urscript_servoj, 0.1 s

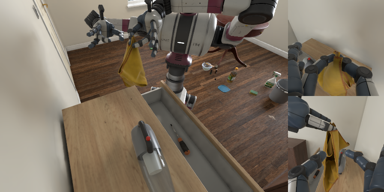R joints 133 100 74 133 -42 -27 47, 441 -253 550, 62 79 -2, 78 -61 17, 40, tips 0 -30 145, 23 99 132, 0 27 146, -23 99 132. L joints 133 4 90 105 59 82 5, 506 -140 582, 91 -24 -34, -26 -97 0, 0, tips 0 8 144, 23 -77 145, 0 -7 148, -23 -78 145. Torso joints 244. Camera 962 45 826, -65 -21 -73, -31 95 0
servoj([2.3134, 1.7434, 1.2875, 2.3160, -0.7327, -0.4753, 0.8180]) # right
rq_move(175) # right
set_thumb([0.000, -0.030, 0.145]) # right
set_index([0.023, 0.099, 0.132]) # right
set_middle([0.000, 0.027, 0.146]) # right
set_ring([-0.023, 0.099, 0.132]) # right
servoj([2.3225, 0.0642, 1.5762, 1.8377, 1.0375, 1.4320, 0.0907]) # left
rq_move(255) # left
set_thumb([0.000, 0.008, 0.144]) # left
set_index([0.023, -0.077, 0.145]) # left
set_middle([0.000, -0.007, 0.148]) # left
set_ring([-0.023, -0.078, 0.145]) # left
set_torso([0.244])

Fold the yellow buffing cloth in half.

servoj([2.2635, 1.7437, 1.3387, 2.3565, -0.8102, -0.4156, 1.0615]) # right
rq_move(174) # right
set_index([0.023, 0.103, 0.129]) # right
set_middle([0.000, 0.028, 0.147]) # right
set_ring([-0.023, 0.103, 0.128]) # right
servoj([2.3238, 0.0639, 1.5770, 1.8371, 1.0383, 1.4328, 0.0905]) # left
set_thumb([0.000, -0.020, 0.127]) # left
set_index([0.023, -0.078, 0.145]) # left
set_middle([0.000, 0.036, 0.115]) # left
